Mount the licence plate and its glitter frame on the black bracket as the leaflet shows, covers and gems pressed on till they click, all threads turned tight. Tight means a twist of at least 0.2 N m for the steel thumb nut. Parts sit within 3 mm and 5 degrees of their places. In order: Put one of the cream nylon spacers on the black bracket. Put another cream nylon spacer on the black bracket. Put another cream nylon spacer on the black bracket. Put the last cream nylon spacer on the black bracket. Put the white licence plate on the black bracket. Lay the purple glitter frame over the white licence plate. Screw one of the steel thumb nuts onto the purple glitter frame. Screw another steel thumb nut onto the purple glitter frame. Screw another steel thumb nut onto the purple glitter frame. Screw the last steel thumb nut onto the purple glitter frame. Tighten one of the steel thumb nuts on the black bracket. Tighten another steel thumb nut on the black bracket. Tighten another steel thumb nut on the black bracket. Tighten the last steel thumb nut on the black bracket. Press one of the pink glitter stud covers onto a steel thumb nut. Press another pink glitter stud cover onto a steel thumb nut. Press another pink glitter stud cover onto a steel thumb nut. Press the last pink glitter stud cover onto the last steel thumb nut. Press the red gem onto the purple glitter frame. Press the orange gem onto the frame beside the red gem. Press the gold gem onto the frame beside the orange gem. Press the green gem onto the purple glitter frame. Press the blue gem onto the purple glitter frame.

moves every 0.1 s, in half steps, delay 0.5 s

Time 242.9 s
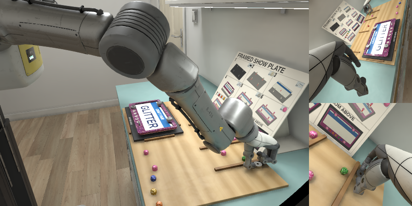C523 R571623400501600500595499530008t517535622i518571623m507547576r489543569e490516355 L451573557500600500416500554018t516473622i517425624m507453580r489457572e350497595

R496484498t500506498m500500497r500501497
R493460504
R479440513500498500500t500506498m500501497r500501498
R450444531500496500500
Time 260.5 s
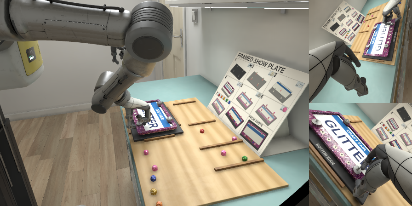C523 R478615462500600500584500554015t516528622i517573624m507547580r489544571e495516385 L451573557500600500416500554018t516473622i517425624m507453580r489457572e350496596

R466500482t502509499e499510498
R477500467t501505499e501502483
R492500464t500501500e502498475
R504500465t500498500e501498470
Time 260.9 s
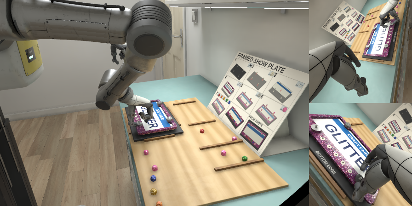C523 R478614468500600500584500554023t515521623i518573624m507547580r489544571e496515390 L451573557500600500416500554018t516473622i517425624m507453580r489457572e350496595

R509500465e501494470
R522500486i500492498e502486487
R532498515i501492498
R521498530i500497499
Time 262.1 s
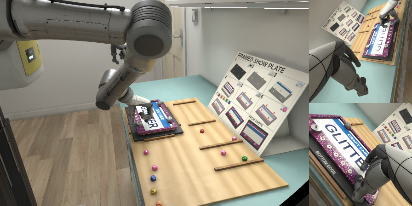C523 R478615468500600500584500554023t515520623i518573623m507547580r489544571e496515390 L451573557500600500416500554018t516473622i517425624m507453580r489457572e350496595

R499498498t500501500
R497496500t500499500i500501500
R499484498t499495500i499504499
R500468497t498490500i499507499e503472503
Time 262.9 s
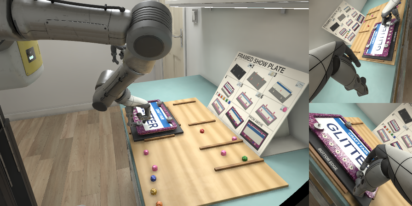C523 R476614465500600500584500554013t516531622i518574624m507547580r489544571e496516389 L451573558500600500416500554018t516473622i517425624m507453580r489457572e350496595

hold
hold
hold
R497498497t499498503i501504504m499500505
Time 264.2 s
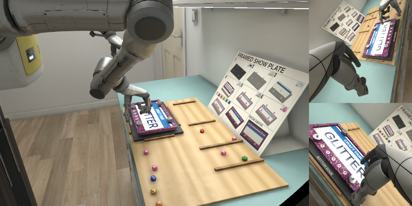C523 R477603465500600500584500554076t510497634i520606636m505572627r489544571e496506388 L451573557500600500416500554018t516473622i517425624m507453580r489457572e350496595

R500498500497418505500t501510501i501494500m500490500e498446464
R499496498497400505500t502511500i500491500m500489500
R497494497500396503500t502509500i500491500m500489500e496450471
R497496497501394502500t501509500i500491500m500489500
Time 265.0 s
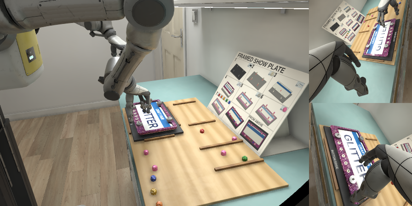C523 R477603466499600497548504588085t510501634i526603636m507601635r489544571e496497383 L451573557500600500416500554018t516473622i517425624m507453580r489457572e350496595

R499506496498404501500t501509500i500490500m500489500
R500502497498440501500t502509500i500489500m500489500
R499498498498478501500t502510500i500489500m500489500
R497498497t502510500i500489500m500495500
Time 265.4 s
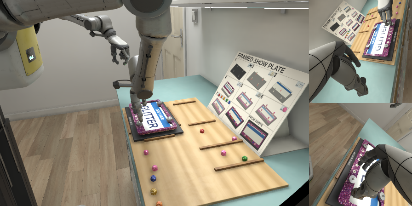C523 R476603466502600497472504596061t512512634i526591636m507588635r489544571e496492383 L451573557500600500416500554018t516473622i517425624m507453580r489457572e350496595

Rt501506500i500494500m500496500
Rt501504500i500495500
Rt500501499i500497499m500498499
R499504498t500501500m500498500
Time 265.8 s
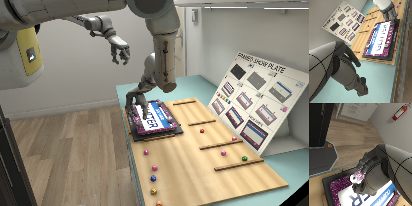C523 R477604465503600498420504559036t514524634i526578636m507573636r489544571e496493393 L451573558500600500416500554018t516473622i517425624m507453580r489457572e350496595

R497514500t501503500i500498500
R496520498t500507498i499496499m500497498r500500499
R497520497t500501500i500500501m500499500r500499500
R497518497t499500500i499500500
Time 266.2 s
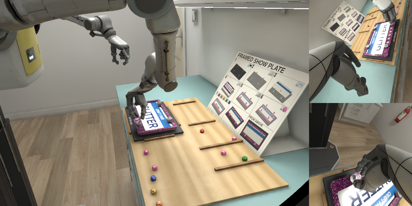C523 R476604465503600498419504558019t516533634i526568636m507566636r489544571e496493394 L451573557500600500416500554018t516473622i517425624m507453580r489457572e350496595

R499520498t500507498i500497499m500496499r500500499
R499522498t500499501i500499500m500501500r500501500
R502528496t500501500i500499500m500500501
R503530495500510500500t500506498i500498499m500499501r500500498
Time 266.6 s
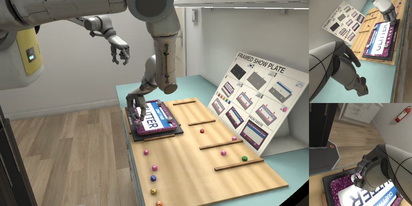C523 R476607466503600498419504558012t516536634i526564635m507564635r489544571e496495394 L451573557500600500416500554018t516473622i517425624m507453580r489457572e350496595

R503532495500526500500t500508498i499496499m500498501r500500497
R503534495500542500500t501509498r500500497
R502534493500552503500t501513496i499495498m500497500r500500497
R500534494500558503500t501517495i499493497m500495500r500500497
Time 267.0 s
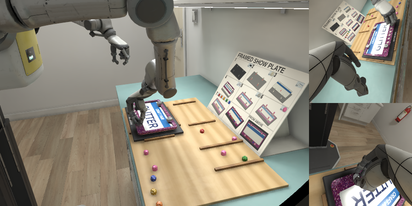C523 R476610466503600498419503558008t516538634i525562635m507561633r489544571e496498395 L450573557500600500416500554018t516473622i517425624m507453580r489457572e350496595

R500534494500562503500t501517494r500500497
R499534493501562502500t502525491i498490496m499492498r500501497
R499534493501564502500t502525490r500501497
R498534491500562503500t503529488i498490496m499490497r500501497
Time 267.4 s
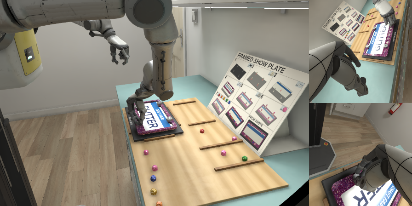C523 R476611466503600498430504571007t517538633i525562635m507560632r489544568e496498391 L450573557500600500416500554018t516473622i517425624m507453580r489457572e350497596

R498534491501560504500t503529488
R496534493501560502500t503527489i498490496m500499499r500501498e498552483
R495534494500558500500t502524491i498491497m500502501
R495534494500556500500t502520493i497493498m500503502r500501499
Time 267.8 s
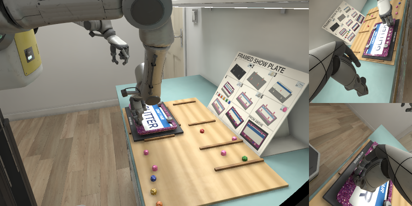C523 R476611466502600497467504594006t517538633i525559633m507559632r489544564e496499385 L450573557500600500416500554018t516473622i517425624m507453580r489457572e350497596

R496534495500554500500t501518494m500503502
R496534495500554500500t501516494i498495498m500503501
R497534497498556501500t501514495i498495499m500503501e496560511
R497534497498556501500t501513496i498496499e496558520
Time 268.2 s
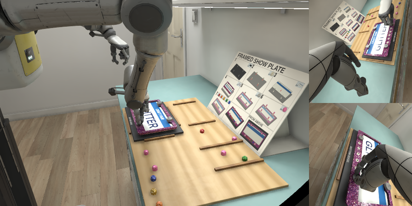C523 R477611466500600497510503599000t517539633i526560633m506550629r489545561e496502380 L450573557500600500416500554018t516473622i517425624m507453580r489457572e350497596

R497534497500556500500t501515495i498495498m500501500e494562521
R499534496500556500500t501516495i498495498m500499500e493562525
R499534496500556500500t501517494i498494498
R499534496499556498500t502520493i497493498m500496499
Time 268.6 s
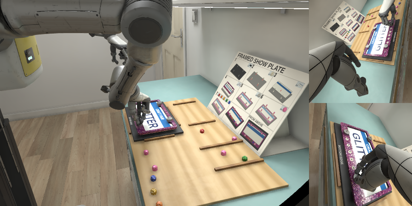C523 R477611466499600497547503588001t517540632i526560634m506554631r489546560e496508380 L450573557500600500416500554018t516473622i517425624m507453580r489457572e350497595

R498534494497556500500t502521492e488566532
R498534494498556501500t502521492e486562533
R499534493500556500500t501516494i498495498m500499500e485560532
R499534493499556498500t501516494e482562534
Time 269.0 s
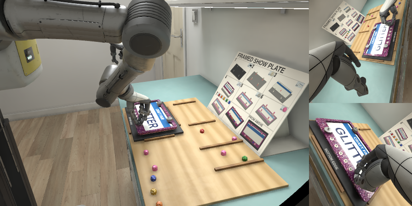C523 R476611466497600499577503563002t517540632i526559633m506557631r489546560e496514383 L450573557500600500416500554018t516473622i517425624m507453580r489457572e350497596

R499534493497556500500t501516494e481562533
R499534493497558500500t501517494e480562531
R498534491498558501500t501519493i498494498m499495499e477562528
R495534491498544501500t502521492i498494498m499494499
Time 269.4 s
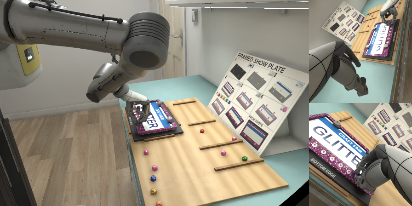C523 R476611466496600500596504529001t517540632i526559634m506556631r489546560e494523388 L450573557500600500416500554018t516473622i517425624m507453580r489457572e350496596

R495534491498524501500t502522492i498494498
Rt502520492
Rt502520493i498494498
Rt501519493i498495498m500496499
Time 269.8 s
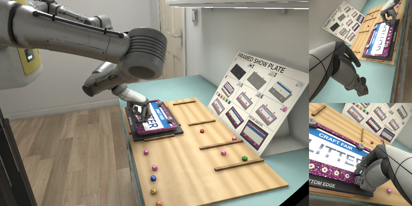C523 R477611466497600501599503490003t517540632i526558633m507558631r489546560e492531394 L450573558500600500416500554018t516473622i517425624m507453580r489457572e350496596

R496528493t501516494i498497499m500498500r500500501
R496516493t500505498i499503500m500505502r500498505
R498504491t498492501i500511502m501513504r500498508
R498492491t498487502i501514502m501515504r500500507
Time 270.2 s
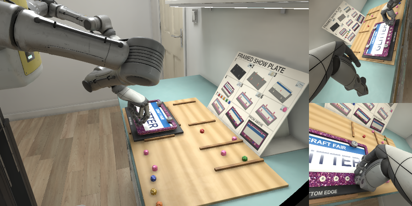C523 R477611466497600502596504471001t517540632i526558633m506557631r489546560e490535396 L450573557500600500416500554018t516473622i517425624m507453580r489457572e350496596

R496480493t497485502i501514502m501517504r500499506
R496472495t499492501i499506501m500513503
R501472504499478498500t500498500i499501500m500503500e513464499
R506476516500438500500m500498500e521434487
R515482532500410500500e521424476
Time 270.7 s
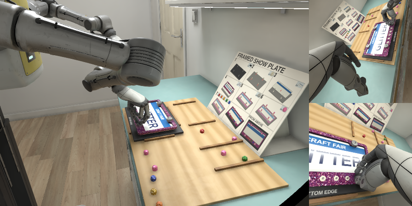C523 R477611466496600502596504471004t517541632i526562634m506559631r489544565e490536396 L451573558500600500416500554018t516473622i517425624m507453580r489457572e350496596

R521490548500400500500m500498500e517428477
R528494566503398500500e512436484
R533494580504398502500e509440498
R535496589503398500500t500502500i500497500m500496500e506442516
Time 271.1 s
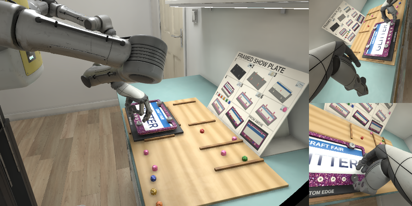C523 R477606466496600501597504476032t515527634i526574636m507577636r489543571e492532395 L451573557500600500416500554018t516473622i517425624m507453580r489457572e350496595

R538496595503398500500t501504500i500495500m500495500e501444544
R539498596503398503500i500495500m500495500e495438573
R538498592503400503500t501503500i500495500m500496500e482428607
R535498586504400502500t500503501i500497500
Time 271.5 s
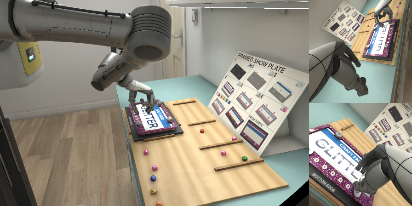C523 R481604476497600497589504545030t515528634i526573635m507574635r489543571e495516392 L451573557500600500416500554018t516473622i517425624m507453580r489457572e350496595

R533496577506400500500e443456656
R526492563506400500500t500501500i500498500m500498500e446516633
R514496541503402500500t500502500i499500500m500499500e462578581 Le498510501
R509504516498420501500i500501500e471594552
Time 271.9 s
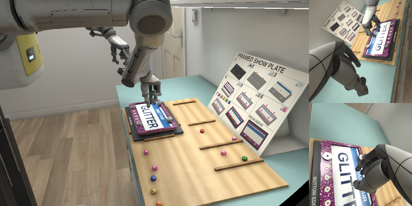C523 R489604496499600494533505594022t515531634i526569635m507569636r489543571e495502403 L451573557500600500416500554018t516473622i517425624m507453580r489457572e350496595

R506504500498460501500t500501500i500501500m500501500e481558530
hold
hold
hold
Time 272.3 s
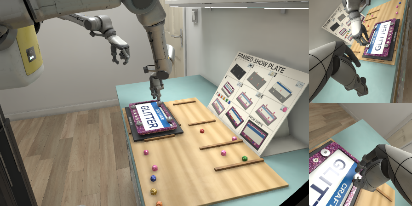C523 R496604514502600497460503592016t516534635i526566635m507566636r489543571e485494432 L451573558500600500416500554018t516473622i517425624m507453580r489457572e350496595

hold
R498510494t500502500i500498500m500498500
R496518493t500504499m500498499e502532499
R496520495t501509498i499496499m500496498r500500498e499536496
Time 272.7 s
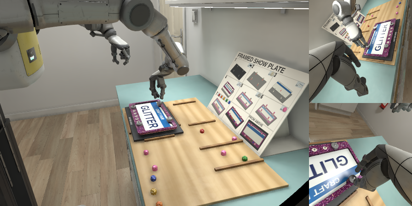C523 R498604516503600498430503571015t516535635i526566635m507566636r489543571e482504439 L451573557500600500416500554018t516473622i517425624m507453580r489457572e350497595

R497516497t500501500i500499500m500499500r500500501e499536498
R497518497t500498501r500500501e496534501
R497520497t499496501m500501501e495538504
R497524497e494544500
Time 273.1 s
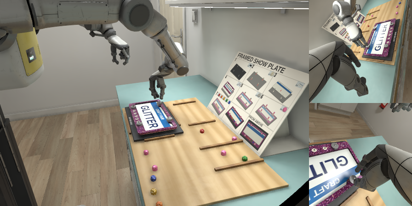C523 R497605516502600498430503571015t516535634i526566636m507566636r489543571e482505439 L451573557500600500416500554018t516473622i517425624m507453580r489457572e350497595

R500532494500504500500m500503502e496552495
R502536493498518501500t500499500m500504503e502540485
R502536493497534500500m500504504e513526470
R500538494498548501500i500499500m500506504e518518457
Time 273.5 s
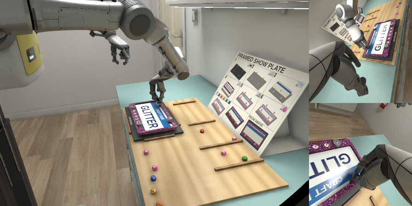C523 R497610516502600498430503571009t517539634i525564635m507563634r489543571e482511437 L451573557500600500416500554018t516473622i517425624m507453580r489457572e350497596

R501538492500554503500t500504499i500497499m500503502r500500499e518512460
R501538492500558503500t501511497i499494498m500500501r500500497e513502470
R499538493500562503500t502518494i498490496m499496500e510498481
R496536493500562503500t503528489i497486494m499491498r500500497
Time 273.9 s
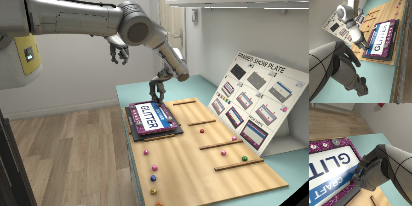C523 R497610516502600498434503575010t516538634i526564636m507562632r489543572e483515435 L450572557500600500416500554018t516473622i517425624m507453580r489457572e350497596

R496536493498562501500t504532486i497484494m499488497r500500497
R496538493500562500500t504533485i497486494m499488496r500500497
R495536494501560502500t504531485r500500497
R493536495500556503500t503528488i497488495m500501501r500501497
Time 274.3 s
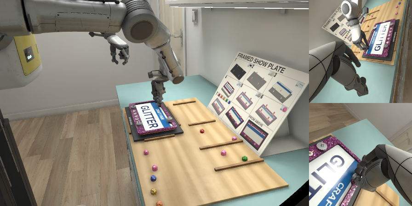C523 R498611516502600497467504594009t517538633i526563635m507563632r489544570e487511428 L450573557500600500416500554018t516473622i517425624m507453580r489457572e350497596

R495536497498554501500t502524490i497489496m500504502r500501497
R495536497497554500500t502520492i497491497m500505503r500501497e485510534
R495536497497556500500t501517494i497493498m500505502e489524523
R496536495497556500500t501515495r500501498e494538511
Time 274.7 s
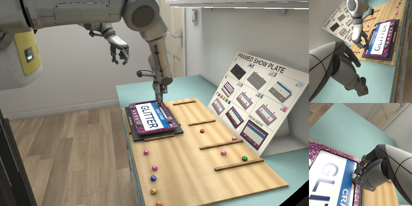C523 R498611516500600497512503599000t517540633i526561634m506552629r489544566e488503428 L450573557500600500416500554018t516473622i517425624m507453580r489457572e350497596

R498536494499554498500t501514495i498495498m500502501e497550505
R498536494499554498500t501513496i498496499m500502501r500502499e498564501
R499536493497556500500t501515495i498495498m500500501e497574500
R499536493497556500500t501518494i498494498m500499500e494582500
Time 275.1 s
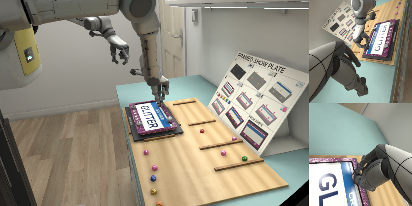C523 R498611516498600498550503587001t517540633i526560634m506555630r489545562e485498433 L450573557500600500416500554018t516473622i517425624m507453580r489457572e350497596

R499536493497556500500t502519493i497493498m500498500e486572512
R501536492497556500500t502519492i497493497m500497499
R501536492497556500500t501519493
R499536490497556500500t501518493
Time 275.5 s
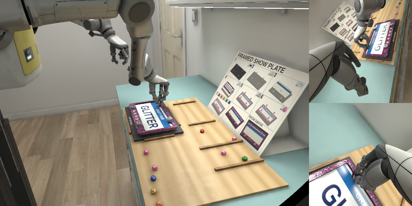C523 R497611516497600499579503561002t517541632i526559634m506558631r489546560e485502433 L450572557500600500416500554018t516473622i517425624m507453580r489457572e350497596

R499536490498556501500t501519493
R501536489498556501500t502519492e472576519
R498536489497556500500t502520492i497493497e466596516
R499536487497558500500t502520492m500493499e459594517
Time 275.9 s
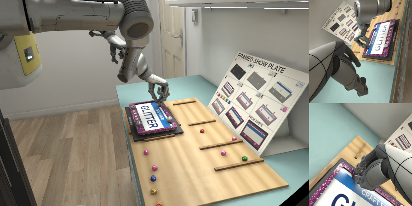C523 R497611517497600500596503526001t517542632i526558634m506560631r489547560e484511435 L450572557500600500416500554018t516473622i517425624m507453580r489457572e350497596

R498536486498554501500t502521491e459576523
R497536484498534501500t502520492
R495534483497514500500t502520492
Rt502520492
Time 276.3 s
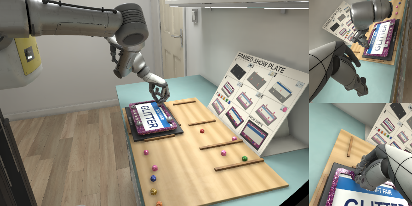C523 R497611517496600501599504488001t517542632i526558633m506562631r489547560e480519439 L450573557500600500416500554018t516473622i517425624m507453580r489457572e350497596

R495534483t502520492
R495532483t501519492i498496498
R497522484t500511496i499500500m500498502r500499502
R497508484t498496501i501509502m500506504r500497507
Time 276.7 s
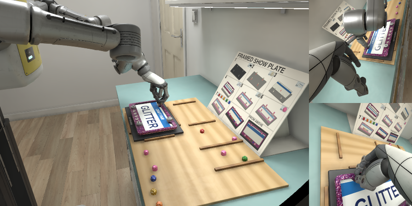C523 R498611517497600503590504456000t518543632i526555633m507561630r489547560e475530442 L450573558500600500416500554018t516473622i517425624m507453580r489457572e350497596

R497496484498504501500t497486502i500516503m500511505r500499507
R497484484t497483503i500517503m500512505r500497508
R495474488t497484502i499514502m500513505r500499505
R496470495500494500500t499494500i499505500m500505501
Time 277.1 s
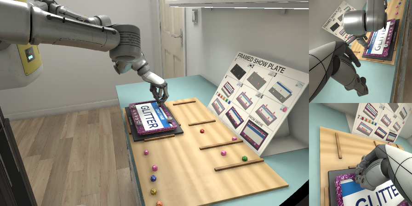C523 R498611517498600502589503455000t518543632i526556633m507562630r489547560e474530443 L450573558500600500416500554018t516473622i517425624m507453580r489457572e350497596

R492474499500458500500t500500499i500501500m500501500e526470475
R487482498500422500500t500502500i500498500m500498499e543456449
R481488493500404500500e547456438
R470492489500400500500e541464435
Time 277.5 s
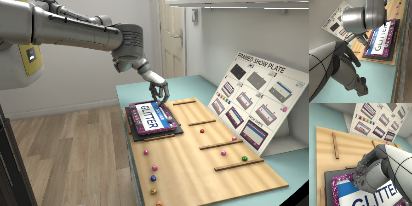C523 R498609515497600502589504454026t515530634i526571636m507572635r489543569e476529441 L451573557500600500416500554018t516473622i517425624m507453580r489457572e350496595

R460494487500398500500e535468437
R454496487500398503500t500502500i500497500m500498500e531470438
R448498487500400503500t501505500i500494500m500495500e527470439
R447498485501400502500i500494500m500495500e520468453
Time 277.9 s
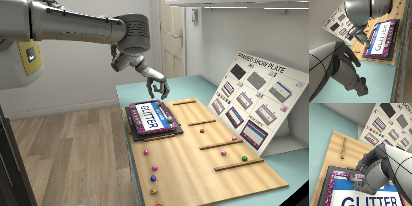C523 R496604515497600500600503491030t515527634i526574636m507574635r489544571e481522435 L451573558500600500416500554018t516473622i517425624m507453580r489457572e350496595

R446498487503398503500t501505500m500495500e513460470
R446498487501398504500t500503499i500497499m500498499e506450489
R447502485500400503500t501509497i499495498m500496498r500500498e498440513
R451502487500400503500t500499500i500500499m500501500r500500501e486426544
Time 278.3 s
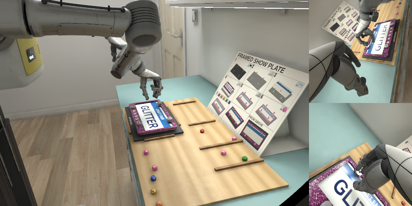C523 R487603513498600497579503562027t515529634i526571636m507572635r489544571e489514422 L451573557500600500416500554018t516473622i517425624m507453580r489457572e350496595

R458500489500400503500t500503500i500499500m500498500r500500499
R467500492500400503500t500506498i500497499m500496499r500500497e452426600
R475502493500400503500t501512497i499494499m500494498e446458603
R484504490498406501500t499496501i500503501m500502501r500500502e453492583
